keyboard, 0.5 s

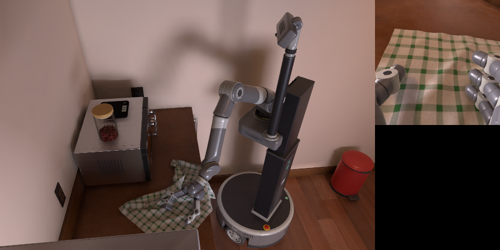R -60 1213 791, -59 45 -67, -78 -8 62, 99, tips 0 -62 176, 30 60 178, 0 60 178, -30 60 178. Camera 2166, -1 64 77, 100 1 0

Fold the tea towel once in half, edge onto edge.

> f3 ring 0 1 1
